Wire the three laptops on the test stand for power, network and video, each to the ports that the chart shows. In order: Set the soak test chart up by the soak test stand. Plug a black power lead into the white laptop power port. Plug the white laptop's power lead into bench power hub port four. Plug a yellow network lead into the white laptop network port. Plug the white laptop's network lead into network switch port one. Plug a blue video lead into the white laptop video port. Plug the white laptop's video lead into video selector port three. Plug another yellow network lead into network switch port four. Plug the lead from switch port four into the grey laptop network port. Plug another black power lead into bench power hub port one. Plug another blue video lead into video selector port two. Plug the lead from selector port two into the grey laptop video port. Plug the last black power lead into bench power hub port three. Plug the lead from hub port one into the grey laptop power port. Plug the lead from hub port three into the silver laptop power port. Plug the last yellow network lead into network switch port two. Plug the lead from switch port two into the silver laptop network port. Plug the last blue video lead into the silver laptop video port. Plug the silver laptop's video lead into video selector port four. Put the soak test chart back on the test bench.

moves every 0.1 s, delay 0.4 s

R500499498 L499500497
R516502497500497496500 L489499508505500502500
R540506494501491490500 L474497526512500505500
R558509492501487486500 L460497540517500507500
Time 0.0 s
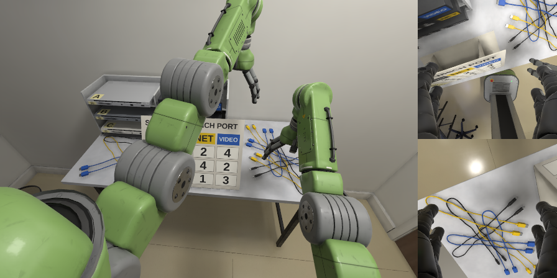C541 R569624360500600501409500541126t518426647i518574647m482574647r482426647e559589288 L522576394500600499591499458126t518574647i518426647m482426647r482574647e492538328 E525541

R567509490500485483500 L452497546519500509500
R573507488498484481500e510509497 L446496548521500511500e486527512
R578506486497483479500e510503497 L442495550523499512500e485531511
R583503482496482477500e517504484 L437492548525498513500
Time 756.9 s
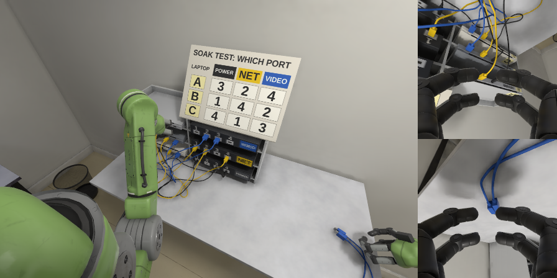C541 R633667307475581554410500457020t519482630i518518631m482518631r482482631e582630236 L449608383489579561402499482019t518517630i518482630m482482630r482518630e458615290 E525541

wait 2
R498503499503500501500t500501500i500499500m500499500r500501500
R496508500506500503500t500505498i500493497m500493497r500507497
R493515501510500505500t500502500i500498500m500498500r500502500
R492520501513500506500t500503499i500495498m500495498r500505498
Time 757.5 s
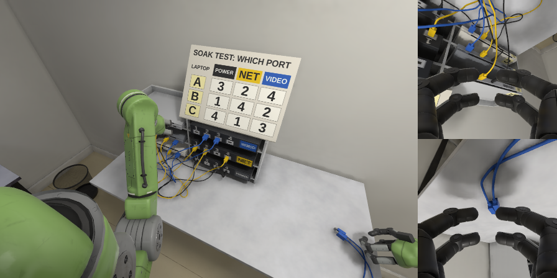C541 R633667306475581554409500457020t519482630i518518631m482518631r482482631e582630236 L449608383488579561402499482019t518517630i518482630m482482630r482518630e458615290 E525541

R493521500513500505500t500507496i500489494m500489494r500511494
R495518501510500504500t500499500i500499500m500499500r500501500
R497514501t500498502i500504503m500504503r500496503
R498512501
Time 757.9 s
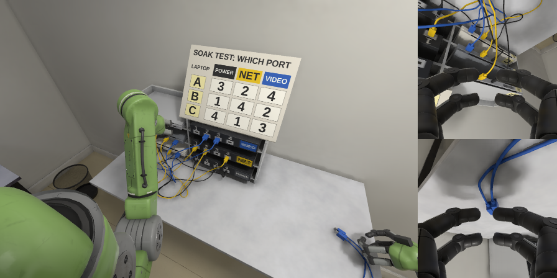C541 R632670307472575560410500457013t519485629i518514629m482514629r482486629e581632234 L449608383488579561402499482019t518517630i518482630m482482630r482518630e458615290 E525541

R499508500
R499505500
Rt500499501e498508499
hold
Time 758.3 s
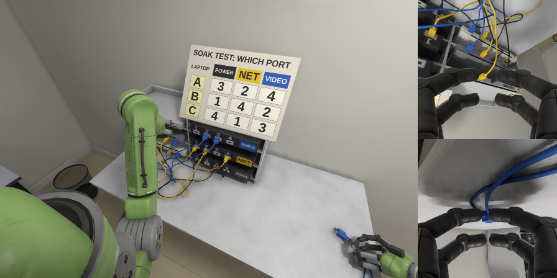C541 R629678308467564569410500457009t519486629i518511629m482511629r482489629e580636232 L449608383488579561402499482019t518517630i518482630m482482630r482518630e458615290 E525541

R499502499
Rt500499502
Rt500502501i500497500m500498500r500503500
Rt500504501i500495500m500495500r500505500
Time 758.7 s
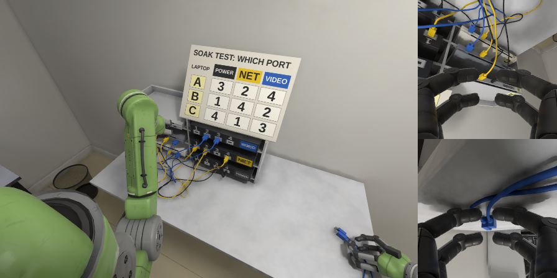C541 R630680309468564570410501457012t519486629i518514630m482514630r482486630e580637232 L449608383488579561402499482019t518517630i518482630m482482630r482518630e458615290 E525541

Ri500495500r500505500
Rt500504500i500495500m500495500r500505500
Rt500499500i500495500m500495500r500505500
Ri500495500m500495500r500505500
Ri500495500m500495500r500505500
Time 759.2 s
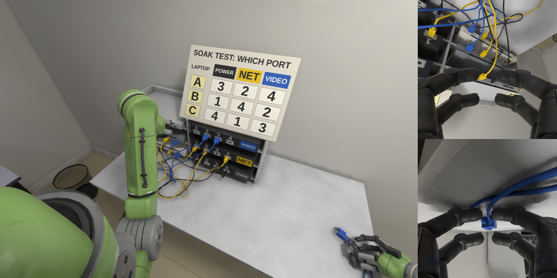C541 R630680309468564570410501457010t519487630i518513631m482513630r482487631e580637232 L449608383488579561402499482019t518517630i518482630m482482630r482518630e458615290 E525541

Ri500495500m500495500r500506500
Ri500495500m500494499r500506499
Rt500503499i500496497m500494496r500506496
R499502500t500509496i500489492m500487490r500513490
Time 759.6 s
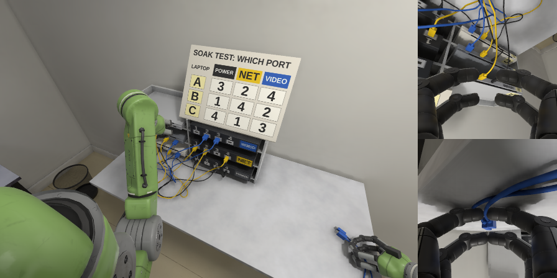C541 R630680309468564569410501457002t518489630i518507631m482507631r482493631e580637232 L449608383488579561402499482019t518517630i518482630m482482630r482518630e458615290 E525541

Rt500513493i500483487m500481485r500519485
Rt500513493i500482487m500480485r500520485
hold
R498501499i500483488r500519486
R498498499m500481487
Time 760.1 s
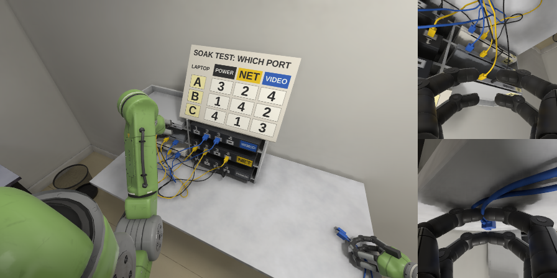C541 R630680309468564569410501457000t518489630i518503630m482506632r482495632e580637232 L449608383488579561402499482019t518517630i518482630m482482630r482518630e458615290 E525541

R498495498
R495491497
R492489496
R487490495i500482487
R483493493
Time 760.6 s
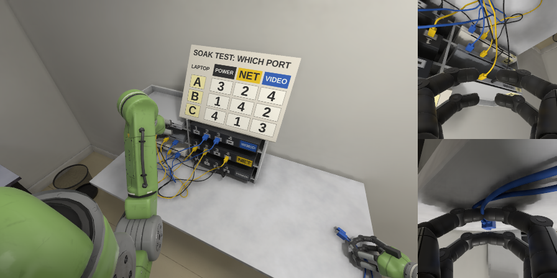C541 R630680309468564569410501457000t518490630i518503630m482505631r482495631e580637232 L449608383488579561402499482019t518517630i518482630m482482630r482518630e458615290 E525541

R480496491
R479498491
R485499494
R494500498
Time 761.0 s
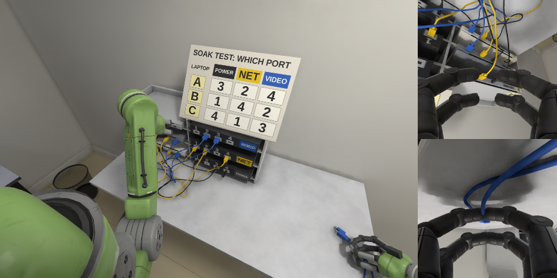C541 R626676307468564569409501458000t518490630i518503630m482505631r482495631e576638231 L449608383488579561402499482019t518517630i518482630m482482630r482518630e458615290 E525541

hold
hold
hold
hold
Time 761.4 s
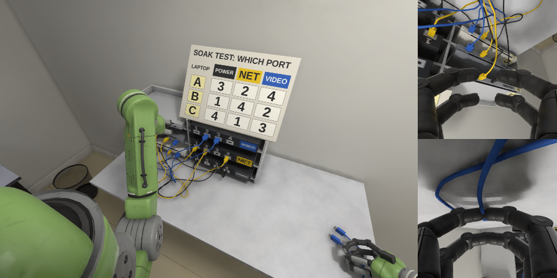C541 R619675304468565569409501458000t518490630i518503630m482505631r482495631e569639227 L449608383488579561402499482019t518517630i518482630m482482630r482518630e458615290 E525541

hold
R499496504
R498493509499501499500
R496488517497502498500
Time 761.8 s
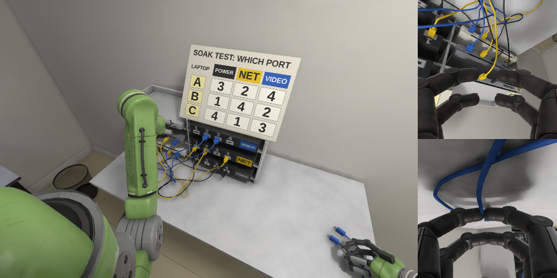C541 R618676304468564569410500457000t518490630i518503630m482505631r482495631e569639227 L449608383488579561402499482019t518517630i518482630m482482630r482518630e458615290 E525541

R494484524495503498500
R493484531495504498500
R493488535495505498500
R492492537496506498500
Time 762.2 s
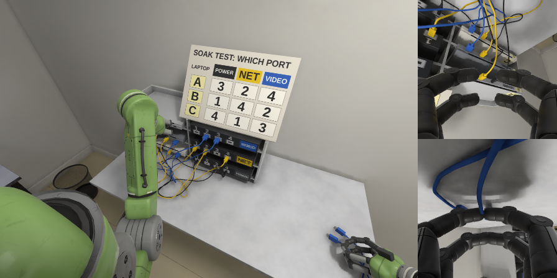C541 R618674306468565569409501458000t518490630i518503630m482505631r482495631e569639228 L449608383488579561402499482019t518517630i518482630m482482630r482518630e458615290 E525541

R491495537498508499500
R489499534499510499500
R487502531499512499500
R485504526500516500500
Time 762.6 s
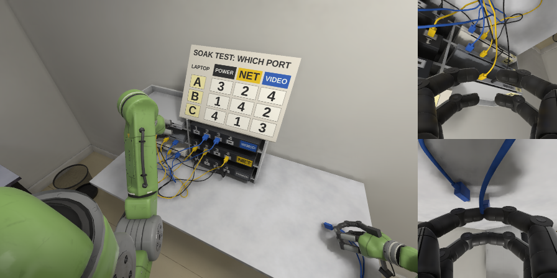C541 R616669317473570566408500462000t518490630i518503630m482505631r482495631e570637233 L449608383488579561402499482019t518517630i518482630m482482630r482518630e458615290 E525541

R483504521501520500500
R482506517501524500500
R482506515502525499500
R483506513502526499500
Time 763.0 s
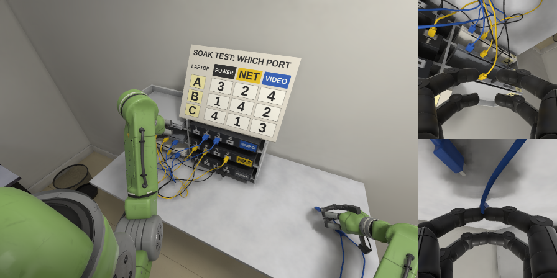C541 R612669334484573566403500476000t518490630i518503630m482505631r482495631e569637238 L449608383488579561402499482019t518517630i518482630m482482630r482518630e458615290 E525541

R485506510502526499500e484507496
R486506506503525499500e486506496
R486504502504525499500e488504497
R486503499503525498500t500512492e489502499
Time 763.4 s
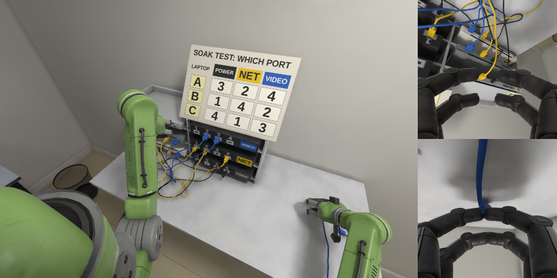C541 R605671343506573568400500508000t518490630i518503630m482505631r482495631e561639236 L449608383488579561402499482019t518517630i518482630m482482630r482518630e458615290 E525541

R487504497503525498500e491503503 Le500499501
R489506496503523498500
R491508496503519498500
R493510497503514498500
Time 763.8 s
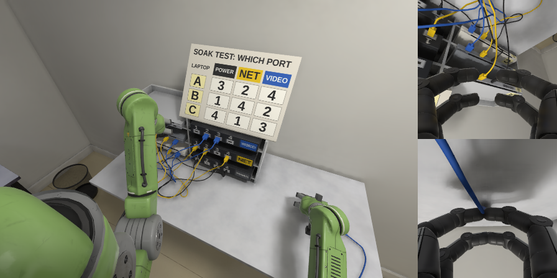C541 R601672346528571565408501540000t518490630i518503630m482505631r482495631e555641234 L449607383488579561402499482019t518517630i518482630m482482630r482518630e458614290 E525541

R495512497502509498500
R497509497501505498500
R498506497501503499500
hold
